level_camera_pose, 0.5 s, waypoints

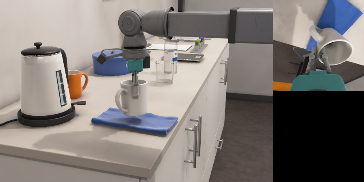R -8 285 934, 0 100 0, -9 0 100, 5. Camera 396, 0 29 96, 100 1 0
R498571484500600500491500600005

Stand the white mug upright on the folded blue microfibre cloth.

R498578484500600500491500600000
